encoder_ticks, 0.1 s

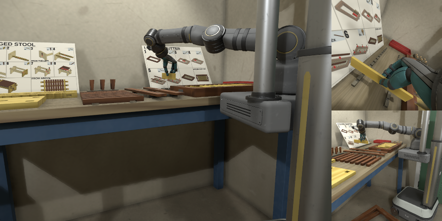R joints -40 75 40 17 -80 102 129, 551 320 891, 33 4 -94, 22 -97 3, 2, tips 13 32 104, 18 46 105, 4 47 105. Torso joints 457. Base. Camera -605 500 893, 98 -13 -17, -14 -99 -2
1589,2899,2500,2238,1137,3206,3516,2,13,32,104,18,46,105,4,47,105,457,0,0,2048

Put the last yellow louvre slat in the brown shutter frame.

1661,2819,2523,2421,1162,3184,3602,0,15,42,101,18,40,103,4,43,104,457,0,0,2048
